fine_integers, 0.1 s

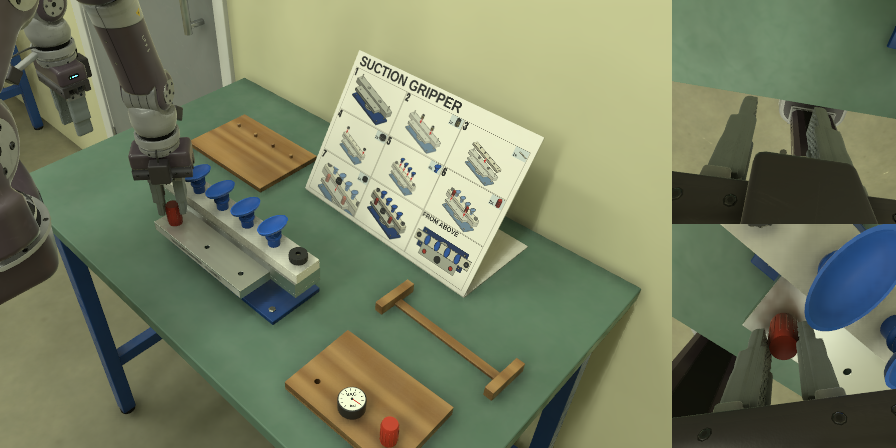R 384 27 129, 0 0 -100, 77 -64 0, 25. L 349 253 212, 0 0 -100, 0 -100 0, 44. Base. Camera -35 -786 838, 54 53 -65, 70 -71 0
38384,2728,12863,28413,13388,24,2479,34922,25347,21168,-31413,-72,-8,4441,0,0,0

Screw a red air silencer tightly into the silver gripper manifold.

38473,2795,13038,28413,13383,19,3888,34924,25367,21159,-31416,-72,-9,4441,-17,2,0
